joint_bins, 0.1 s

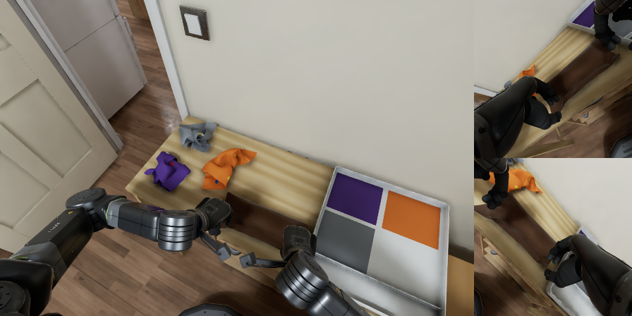R joints 55 45 -66 130 36 -85 59, 403 -116 918, 0 0 -100, 96 26 0, 19, tips 15 30 124, 24 63 125, 6 64 125, -10 40 66, -21 39 60. L joints 50 31 -64 131 25 -103 69, 382 72 917, 0 0 -100, -100 8 0, 19, tips 15 -30 125, 24 -64 125, 6 -64 125, -10 -40 66, -22 -39 59. Torso joints 311. Base. Camera 182 -123 1613, 50 31 -81, 47 -88 -5

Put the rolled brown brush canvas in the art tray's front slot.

128 128 128 129 128 127 128 49 128 128 128 128 128 128 128 128 128 128 128 128 128 128 128 128 128 128 128 128 128 128 52 128 128 128 128 128 128 128 128 128 128 128 128 128 128 128 128 128 128 128
